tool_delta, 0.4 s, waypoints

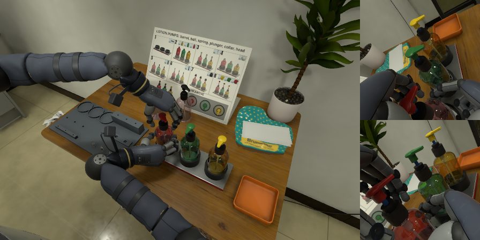R -60 521 422, 31 34 89, 94 0 -33, 53, tips 15 12 125, 23 80 125, 5 80 125, -10 43 56, -22 42 51. L -60 465 427, -1 100 0, -99 -1 10, 52, tips 15 -13 124, 21 -80 125, 4 -80 125, -12 -81 122, -28 -83 109. Base. Camera 604, -1 72 69, 100 1 0

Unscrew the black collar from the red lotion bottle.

R500500500500500500486t503543487i498477495m500477493r500500500l500500500 L500499501501499588500t500500500i500500500m500500500r500500500l500501500 B500500500
